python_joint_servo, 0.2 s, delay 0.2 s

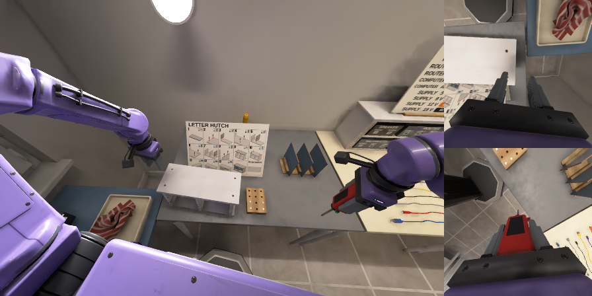R joints 120 85 76 134 60 124 -66, 351 -301 331, 0 0 -100, 96 -30 0, 46. L joints 165 14 -13 126 -6 -43 3, 389 346 258, 0 0 -100, 9 100 0, 43. Torso joints 840. Base. Head 12 50. Camera 121 17 752, 63 13 -77, 21 -98 0
right.servo_j([2.095, 1.487, 1.326, 2.341, 1.041, 2.163, -1.158])
right.gripper.move(0.046)
left.servo_j([2.879, 0.250, -0.234, 2.206, -0.099, -0.742, 0.046])
left.gripper.move(0.043)
torso.move(0.840)
base.move(0.000, 0.000, 0.000)
head.move(0.211, 0.875)

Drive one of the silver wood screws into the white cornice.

right.servo_j([2.102, 1.491, 1.332, 2.354, 1.042, 2.174, -1.154])
right.gripper.move(0.036)
left.servo_j([2.891, 0.254, -0.244, 2.218, -0.104, -0.738, 0.039])
base.move(-0.008, 0.000, 0.046)
head.move(0.210, 0.874)
